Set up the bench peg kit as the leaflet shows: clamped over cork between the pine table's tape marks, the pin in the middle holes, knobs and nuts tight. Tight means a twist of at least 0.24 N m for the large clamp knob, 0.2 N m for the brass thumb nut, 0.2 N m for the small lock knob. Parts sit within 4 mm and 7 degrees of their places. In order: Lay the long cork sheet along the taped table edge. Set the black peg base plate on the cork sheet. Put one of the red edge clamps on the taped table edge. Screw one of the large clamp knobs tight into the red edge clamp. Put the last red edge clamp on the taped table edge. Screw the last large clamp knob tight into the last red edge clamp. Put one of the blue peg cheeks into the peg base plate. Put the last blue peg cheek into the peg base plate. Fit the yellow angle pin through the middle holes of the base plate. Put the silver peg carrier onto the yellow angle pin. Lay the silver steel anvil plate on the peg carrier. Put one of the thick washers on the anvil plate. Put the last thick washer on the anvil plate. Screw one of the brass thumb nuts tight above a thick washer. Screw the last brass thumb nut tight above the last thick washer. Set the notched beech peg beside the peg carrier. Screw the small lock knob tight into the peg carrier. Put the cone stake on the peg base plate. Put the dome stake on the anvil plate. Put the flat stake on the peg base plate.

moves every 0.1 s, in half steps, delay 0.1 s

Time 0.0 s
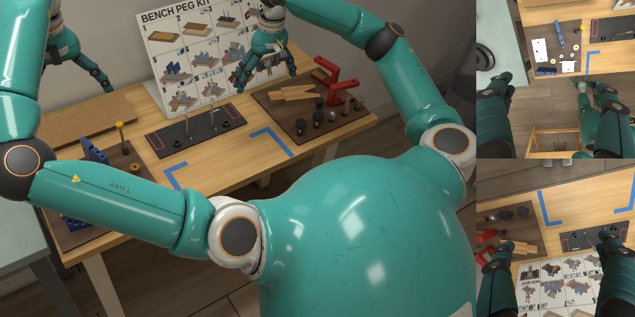C549 R521680471500600500408499461126t500425646i512574647m488574647e589654474 L421650418501600500592499539126t500575645i512426647m488426647e426625351

hold
R500494500 L500494500
R501480498e501480496 L501480498e500486500
R501462498502500501500e503462492 L502462497502500501500e500468497
R500448497e501448488 L502448497e503454495
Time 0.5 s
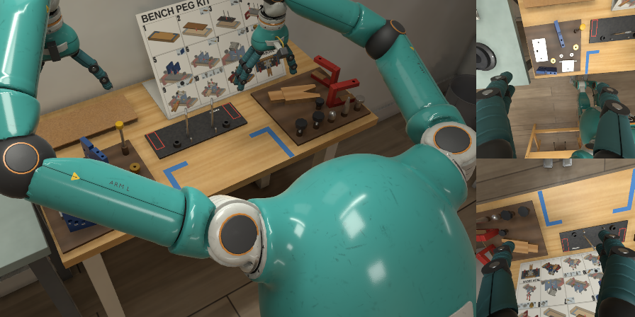C549 R521676471499600500408499461126t500425646i512574647m488574647e589652474 L421646418501600500592499539126t500575645i512426647m488426647e426623351

R500442497502500501500e498448486 L502442497502500501500e508446499
R500444500e498452486 L501446498e508448499
R502450501e500454486 L498450499e507452497
R500454500e502454484 L500454500e505454496
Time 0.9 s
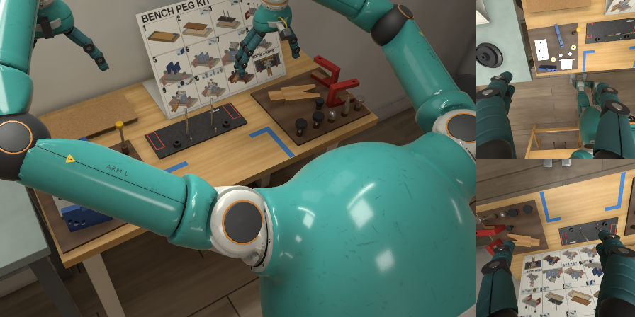C549 R521663471499600501408499461126t500425646i512574647m488574647e589640471 L422634417500600501592499539126t500575645i512426647m488426647e428612351

R501456498e501454481 L501454498502500501500e505456496
R500460500e501456478 L500458500e507458497
R500466500e499462477 L499466502500500500500e506460502
R499482502498500499500e500470476 L497480505498500499500e507470505
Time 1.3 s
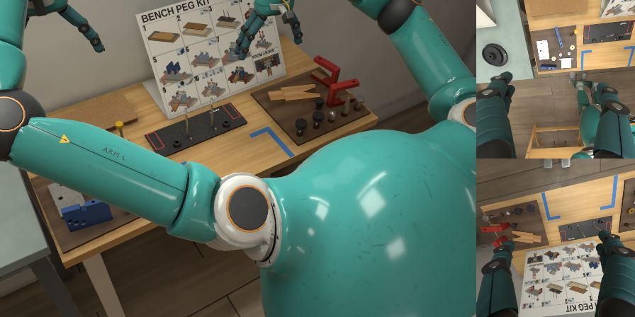C549 R521654471499600501408499461126t500425646i512574647m488574647e589630467 L422624417500600502592499539126t500575645i512426647m488426647e429602350

R499500504e501484481 L497498508497500498500e504482508
R499510504498500499500 L498510506
hold
hold
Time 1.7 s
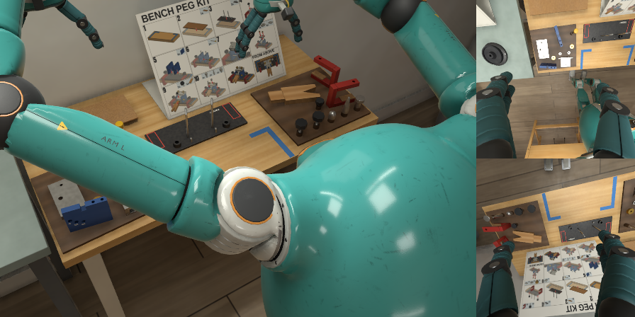C549 R521654472500600499408499461126t500425646i512574647m488574647e589626463 L421624418501600500592499539126t500575645i512426647m488426647e430598351

L501492498
R501496498
B505501503
B517503511
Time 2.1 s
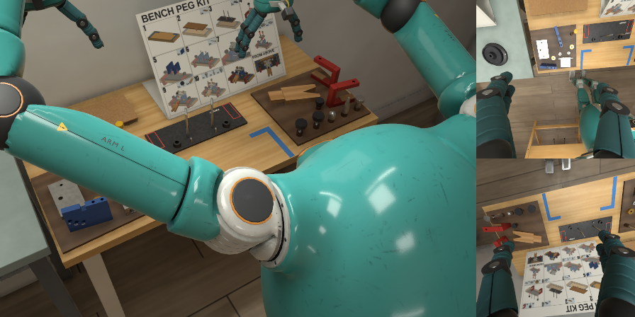C549 R521653471499600500408499461126t500425646i512574647m488574647e589627463 L421624418501600500592499539126t500575645i512426647m488426647e430598351

B532506522
B545509530
B552510534
B553510535
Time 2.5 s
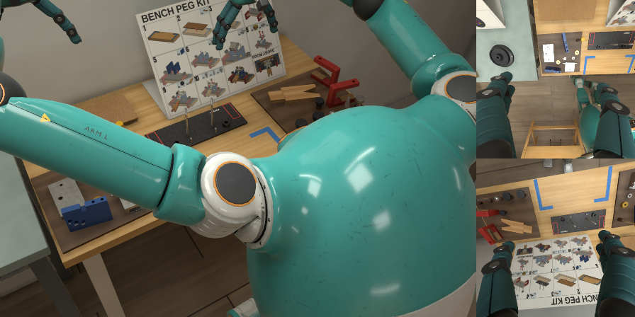C549 R507653479499600500410499456126t500425646i512574647m488574647e575627475 L411623420501600501590499545126t500575645i512426647m488426647e423598354

B547510532
B534507524
B520504514
hold
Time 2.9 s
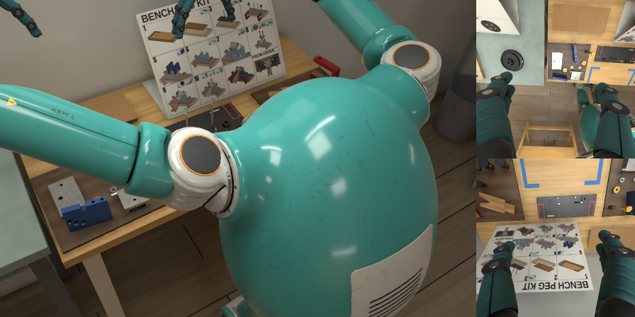C549 R481654492500600499415500447126t500425646i512574647m488574647e552626493 L391624423501600500585499553126t500575645i512426647m488426647e412598358

hold
hold
hold
hold
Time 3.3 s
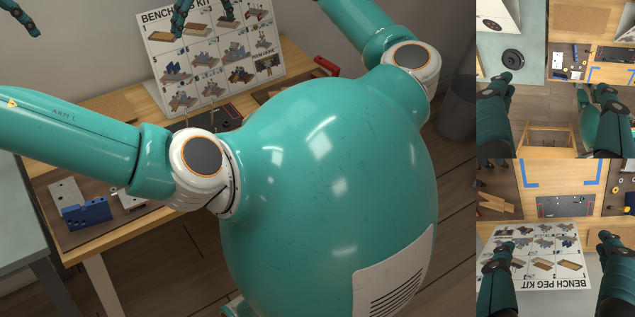C549 R482653491499600500415499447126t500425646i512574647m488574647e550626494 L392623422501600501585499553126t500575645i512426647m488426647e411598358

hold
hold
hold
hold
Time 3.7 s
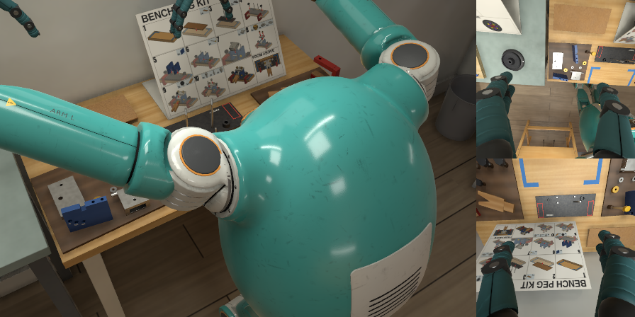C549 R482653491499600500415499447126t500425646i512574647m488574647e550626494 L391624423501600501585499553126t500575645i512426647m488426647e411598358

hold
R508520496500490500500t500507500i500493500m500493500e514504508 L514518508500490500500t500492500i500508500m500508500
R515544489500478500500t500512500i500488500m500488500e530506514 L528538515500480500500t500488500i500512500m500512500
R526566484500466500500t500511500i500489500m500489500e543506518 L544558524500470500500t500489500i500511500m500511500
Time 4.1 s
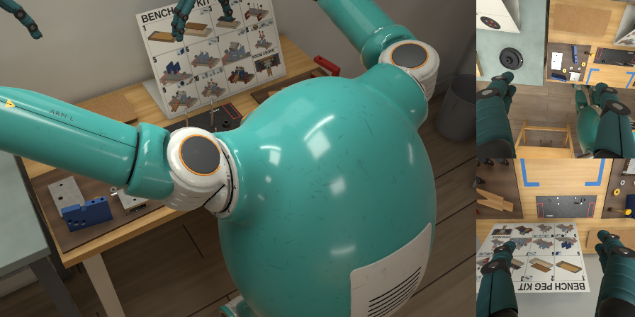C549 R482655491500600500417500444126t500427646i512572647m488572647e551627495 L392625423501600501583499556126t500573646i512428647m488428647e411599358

R531580480500458500500t500509499i500490499m500490499e552502517 L554572531500462500500t500491500i500511500m500511500
R536594477500452500500t500507500i500489500m500489500e553504515 L561584536500458500500t500493500i500511500m500511500
R537598475498448499500t500506500i500489500m500489500e546522515 L565586536502456501500t500494500i500511500m500511500
R536602477498446499500t500506500i500488500m500488500e537546514 L568590536501454498500t500494500i500511500m500511500
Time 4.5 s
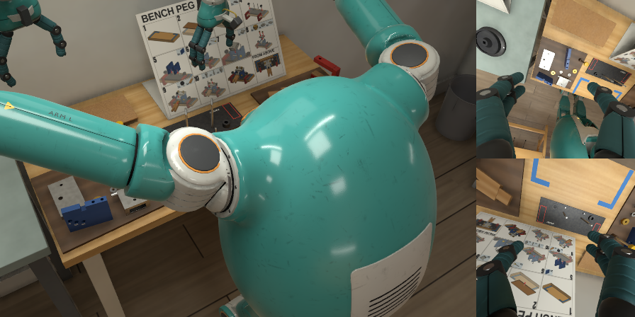C549 R489675486500600501441500419097t500441646i512555647m488555647e561628498 L406643430500600500562500579097t500559646i512445647m488445647e409601357

R531598480500448500500t500507500i500489500m500489500e530554509 L567590537501452498500t500494500i500511500m500511500
R524594483500450500500t500507500i500489500m500489500e525550503 L565584539503452500500t500493500i500511500m500511500
R519598487498452499500t500508500i500488500m500488500e519550501 L567588537502454501500t500492500i500511500m500511500
R513598492498454499500t500508500i500488500m500488500e511560498 L565588536500454500500t500491500i500512500m500512500
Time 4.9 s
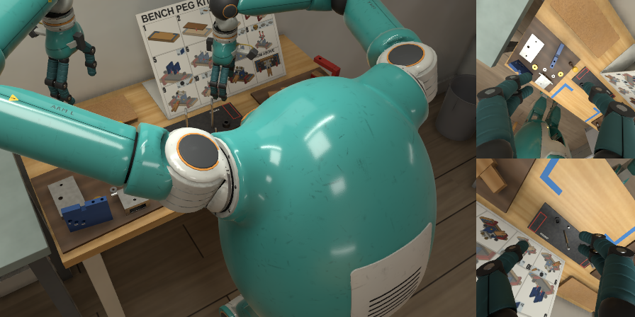C549 R496697482500600500477500403076t500449646i512542647m488542647e568638500 L421662439500600500530500595077t500552646i512458647m488458647e408604363

R507594497500456500500t500509500i500488500m500488500e506562495 L565588536501454498500t500491500i500512500m500512500
R501576498500464500500t500509500i500488500m500488500 L565588536503454500500t500491500i500512500m500512500
R501556498500474500500t500509500i500488500m500488500 L567588537503452500500t500491500i500513500m500513500
R500530500502486501500t500512500i500494500m500494500 L565588536503452500500t500489500i500506500m500506500
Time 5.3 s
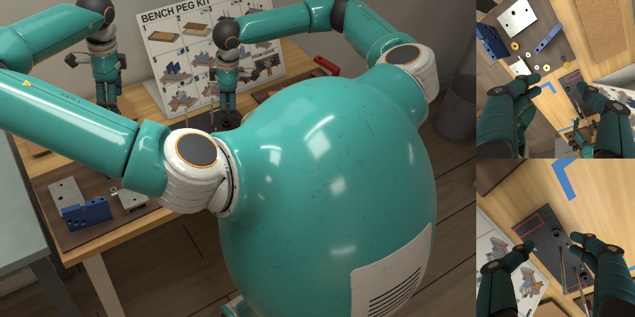C549 R497714481501600500505500400055t500458646i512530647m488530647e569650499 L434680445500600500500500600056t500542646i512469647m488469647e408609376

Rt500512500i500495500m500495500 L567588537502454501500t500488500i500506500m500506500
Rt500512500 L567588537502454501500t500487500e523532578
Rt500503499i500496499m500496499 L565588536503454500500t500496499i500505499m500505499e527536576
Rt500512496i500489497m500489497 L562584534503454500500t500487496i500511497m500511497e531542571
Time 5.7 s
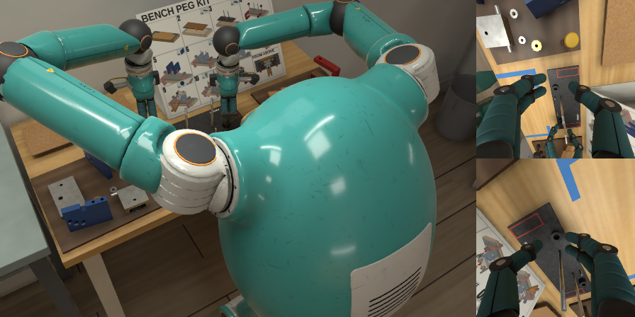C549 R497718481500600500511500401032t500473646i512522647m488522647e569652499 L450702454500600500461500592032t500527646i512478647m488478647e412616393

Rt500503499i500498499m500498499 L556578532501458498500t500496499i500502499m500502499e533544565
Rt500512497i500493498m500493498 L546560528503466500500t500488497i500506498m500506498
Rt500499502i500505502m500505502 L534548517502476501500t500501501i500494501m500494501
Rt500499502 L519524511502488501500
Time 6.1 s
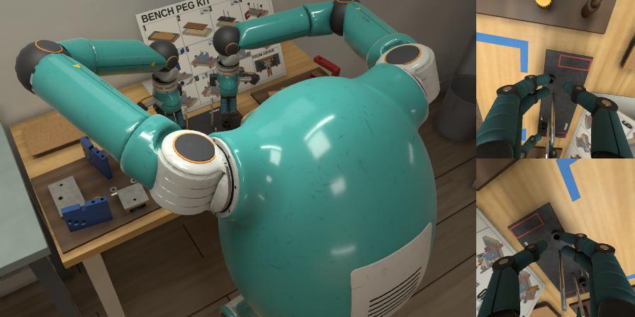C549 R497718481500600500511500401018t500481643i512516645m488516645e569652499 L462717460500600500437500577017t500518644i512484645m488484645e419625407

Rt500496502 Lt500505502
hold
Ri500501500m500501500
R500502500 L501502498500500497500
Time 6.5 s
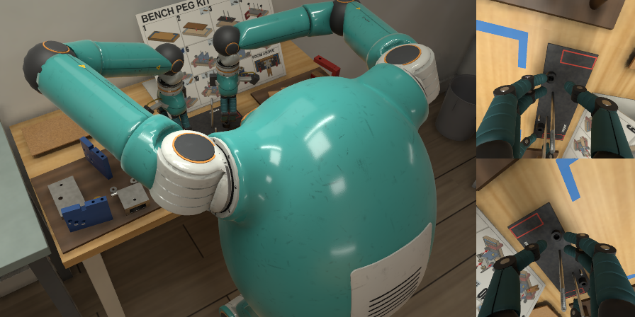C549 R497718481500600500511500401025t500478645i512521647m488521647e569652499 L463719461500600500434500575026t500522645i512479646m488479646e421627409

R500518500497500500500 L504516498498498496500
R500532500 L505530496498498496500
R500536500 L505536496
R499528502 L503532500
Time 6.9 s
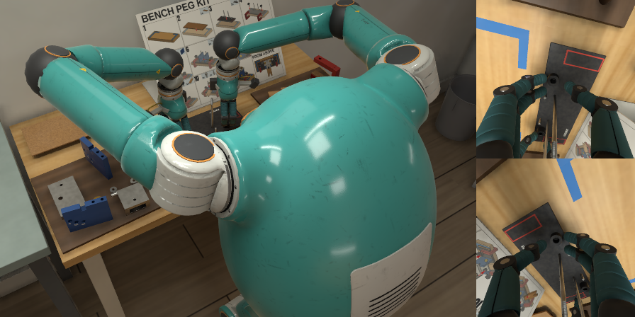C549 R497721481500600499511499401026t500478645i512521647m488521647e569654499 L464723461502600499434502575026t500522645i512479646m488479646e421630410

R500520500 L503522500
R501514498 L501514498
R500508500
L500502500
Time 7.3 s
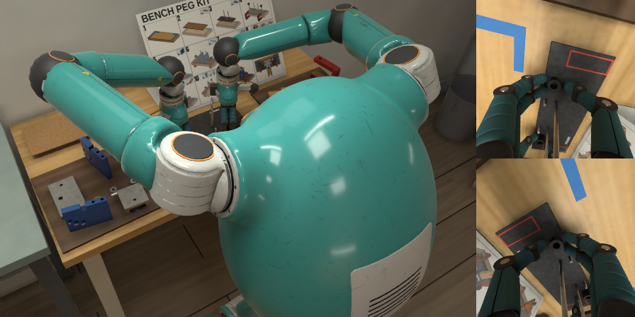C549 R497726481500600499511499401026t500478645i512521647m488521647e569657498 L465728460502600499434502575027t500522645i512479646m488479646e421633411

hold
Rt500504500i500495500m500495500 Lt500496500i500503500m500503500
Rt500505500i500494500m500494500 Lt500495500i500504500m500504500
Rt500505500 Lt500495500
Rt500505500i500494500m500494500 Lt500495500i500504500m500504500
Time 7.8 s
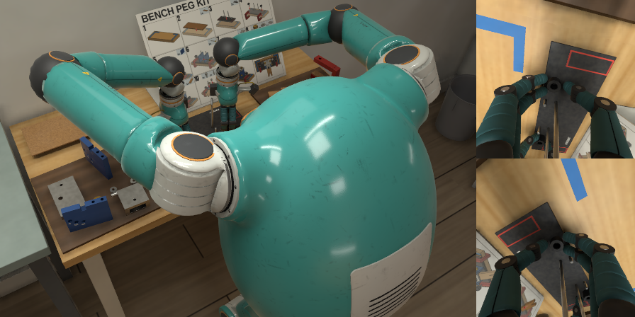C549 R497727481500600499511499401020t500480645i512518647m488518647e569657498 L465728460502600499434502575022t500520645i512481646m488481646e421633411

R500500500t500505500i500494500m500499500 Lt500495500i500504500m500504500
Rt500500499i500494500 Lt500495500i500504500m500504500
Rt500502499i500498499m500497499 Lt500501500i500499501m500504501
Rt500514494i500490495m500487495 Lt500493497i500504499m500504499
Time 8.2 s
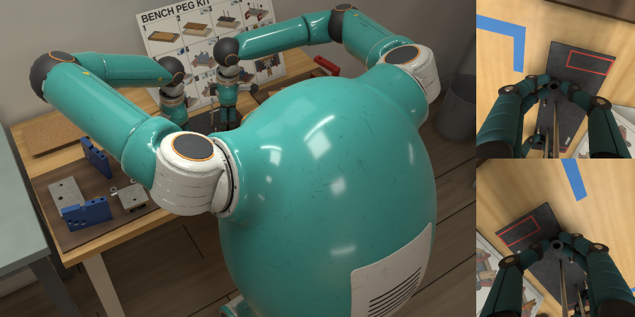C549 R497726481500600499511499401015t500482646i512513648m488516647e569657498 L465728460502600499434502575015t500516646i512484647m488484647e421633411

Rt500523489i500484492m500480492 Lt500481491i500514495m500513495
Rt500524489i500483492m500480492 Lt500471484i500521490m500520490
Rt500523489 Lt500477489i500516493m500516493
R501500498500502500500t500524488i500483492m500480491 L500500500t500477488i500517493m500517492
R504500488500512500500i500482492m500479491 L496498502500510500500t500477488m500518492
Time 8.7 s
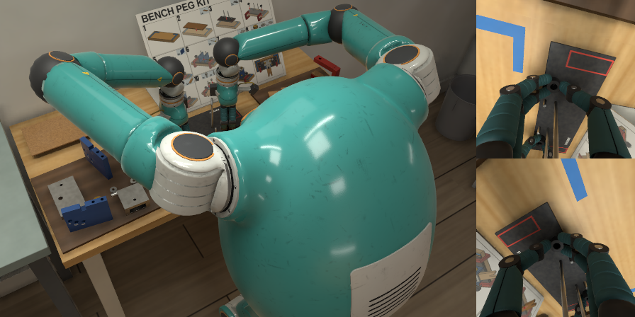C549 R497727481500600499511499401011t500485645i512511646m488514647e569657498 L465728461502600499434502575010t500514645i512486646m488486646e421633411

R509500477500522500500t500525487 L495498504498522499500t500476488i500517493
R513500460500530500500t500528485i500481491m500477489 L495498504500530500500t500475487i500519492m500520491
R519500449500534500500t500531483i500480490m500474488 L496498502502536501500t500473485i500522490m500523489
R521500439500538500500t500531482m500474487 L501500498500540500500t500471483i500524488m500526487
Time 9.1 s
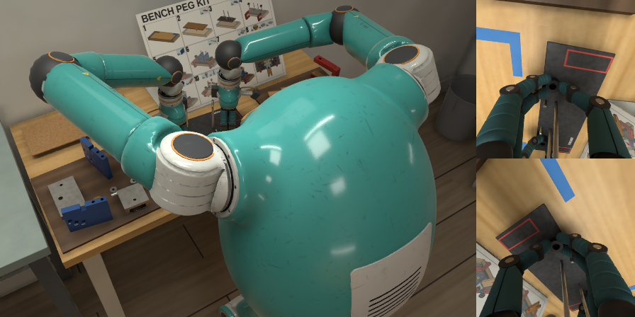C549 R498727477499600500495500400010t500485645i512509646m488514647e570658498 L464728461503600498445503583010t500512645i512485646m488485646e421633410

R521500432498542499500i500481490 L505500496500542500500t500472483
R520500426498546499500i500487493 L510498497502546501500
R518500427498548499500 L512498501502550501500
R512500428500550500500i500491495m500473486 L515498506500552500500
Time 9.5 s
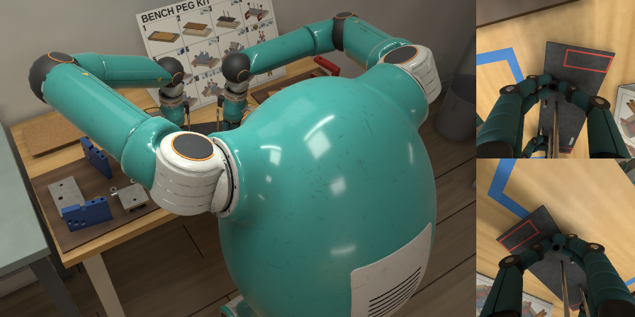C549 R502727466499600500469500405007t500485645i512503643m488514647e571662496 L464728459502600498468503595010t500512644i512485646m488485646e421633410

R507500431499552502500 L518498513500554500500e516496519
R500498438497552500500i500492496m500472486 L519498518500554500500
R493498444498554499500 L519498526500556500500
R485500455500554500500i500493497 L521498532500556500500
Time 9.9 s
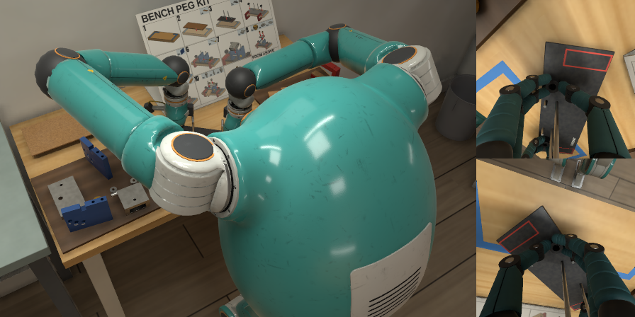C549 R505727453499600500436499423006t500485645i512502643m488515647e567669493 L467728460501600497507503600010t500512644i512485646m488485646e424633413

R479500463500554500500e468520480 L522498538500556500500
R473500476499556502500 L523498543500556500500
R467500484499554502500i500495498 L524498546501554498500t500474485i500526488
R463500493500552500500 L522498548501554498500
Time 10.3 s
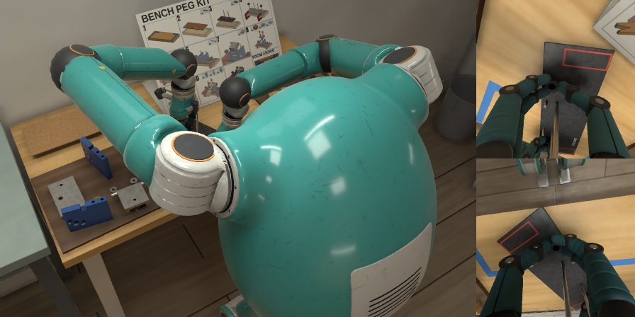C549 R501727444500600500409500459006t500485645i512502643m488515647e561674489 L470728468499600497550503587010t500511644i512485646m488484646e429635419

R461500499500550500500 L524496546500552500500
R465500497500548503500 L529496535500548500500
R472500495500546503500e477500491 L535498523501546498500
R475500494500542500500t500531481i500497498m500471484e475486497 L537498517501542498500
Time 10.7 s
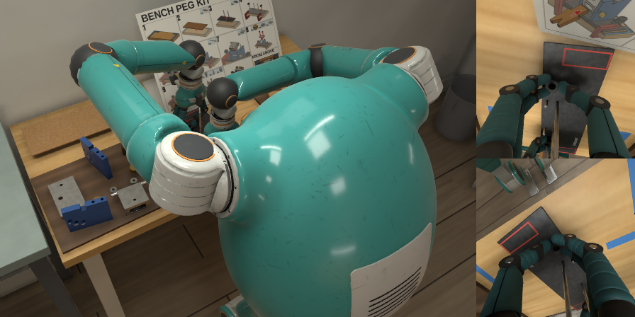C549 R494727443500600500400500496006t500485645i512501643m488515647e556677485 L474728477498600497578503562010t500511644i512485646m488485646e436637424

R476500500500538500500e479490495 L537496514498538499500
R478500504502534501500 L534498512498534499500
R481498506502528501500 L530498509501528498500
R487498505500516503500 L520498502501516498500
